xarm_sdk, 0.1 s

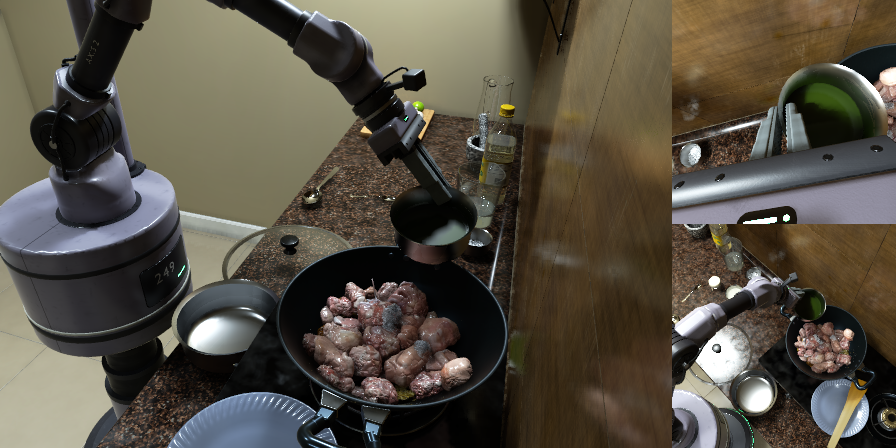R 690 36 358, 66 -2 -75, -5 -100 -1, 9. Camera 754 -688 764, -26 79 -55, 95 32 1
arm.set_servo_cartesian([690.0, 35.8, 357.8, -179.4, -41.4, -3.1])
arm.set_gripper_position(67)

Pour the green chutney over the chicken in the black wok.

arm.set_servo_cartesian([675.5, 2.3, 358.8, -177.1, -41.0, -5.1])
arm.set_gripper_position(2)
